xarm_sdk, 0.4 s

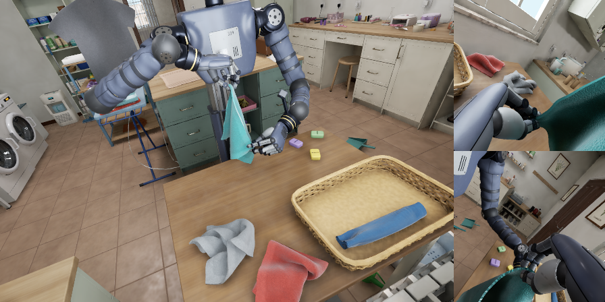R 376 -90 342, 0 34 -94, 0 94 34, 0, tips 16 40 124, 25 56 125, 7 55 125, -10 43 56, -22 42 51. L 459 -74 140, -31 -87 -38, -94 34 0, 0, tips 18 -39 126, 27 -49 125, 6 -47 124, -9 -40 60, -21 -40 54. Base. Camera 1017 -300 584, -78 19 -59, 34 93 -15
right.set_servo_cartesian([376.0, -90.2, 342.4, 160.0, 0.0, -179.7])
right.set_gripper_position(4)
right.move_thumb(16.4, 40.1, 123.5)
right.move_index(24.6, 56.4, 125.0)
right.move_middle(7.1, 54.8, 124.6)
right.move_ring(-10.1, 42.8, 55.7)
right.move_little(-21.8, 41.6, 50.9)
left.set_servo_cartesian([459.1, -73.8, 140.1, -179.4, -67.8, -110.2])
left.set_gripper_position(0)
left.move_thumb(17.5, -38.7, 125.6)
left.move_index(27.3, -49.0, 125.3)
left.move_middle(6.0, -46.7, 123.8)
left.move_ring(-9.5, -40.0, 59.6)
left.move_little(-21.1, -39.6, 54.0)
base.move(0.0, 0.0, 0.0)

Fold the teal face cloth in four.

right.set_servo_cartesian([372.9, -87.5, 341.7, 160.4, 0.6, -179.7])
right.set_gripper_position(0)
right.move_thumb(18.0, 62.8, 113.2)
right.move_index(21.6, 44.2, 120.0)
right.move_middle(5.6, 45.3, 118.9)
right.move_ring(-10.2, 42.8, 55.5)
right.move_little(-21.2, 40.9, 51.2)
left.set_servo_cartesian([465.1, -71.0, 143.7, -175.1, -65.7, -116.3])
left.move_thumb(18.6, -71.7, 109.8)
left.move_index(19.0, -34.7, 119.0)
left.move_middle(4.3, -35.7, 116.8)
left.move_ring(-10.0, -41.4, 56.9)
left.move_little(-21.1, -40.6, 52.0)
